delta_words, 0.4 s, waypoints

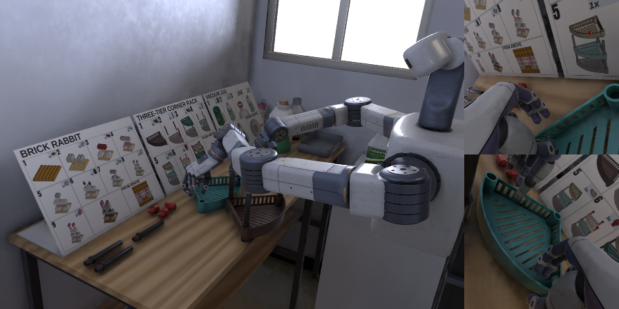R 77 615 1335, 0 100 0, -100 0 -1, 30, tips 15 24 124, 24 70 125, 6 69 125, -10 40 66, -22 39 59. L -81 613 1217, 0 100 0, 96 0 27, 30, tips 15 -24 125, 24 -70 126, 6 -69 125, -10 -40 66, -22 -39 60. Camera 659, 2 36 93, 100 -6 0

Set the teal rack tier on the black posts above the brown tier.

R down 22 tipaway 0t500500500i500500500m499500500r500500500l500500499 L down 22 away 1 tipaway 0 open 1t500501500i500499500m500500500r500500500l500500500
